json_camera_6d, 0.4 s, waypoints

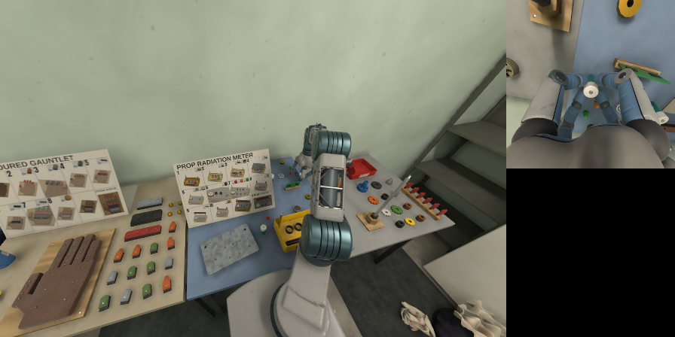R 280 37 969, 0 73 68, -96 -18 20, 24, tips 0 -20 158, 22 0 157, 0 23 158, -22 0 157. Base. Camera 726, 0 -74 -68
{"arm": {"position": [0.280, 0.037, 0.969], "rotation": [-0.268, 0.656, -0.706, -0.964, -0.180, 0.198], "gripper": 0.024, "thumb": [0.000, -0.020, 0.158], "index": [0.022, 0.000, 0.157], "middle": [0.000, 0.023, 0.158], "ring": [-0.022, 0.000, 0.157]}, "base": [0.000, 0.000, 0.000]}

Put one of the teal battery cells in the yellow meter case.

{"arm": {"position": [0.280, 0.037, 0.970], "rotation": [-0.267, 0.656, -0.706, -0.964, -0.180, 0.198], "gripper": 0.005, "thumb": [0.000, -0.003, 0.150], "index": [-0.001, 0.000, 0.146], "middle": [0.000, -0.001, 0.146], "ring": [0.001, 0.000, 0.146]}, "base": [0.000, 0.000, 0.000]}
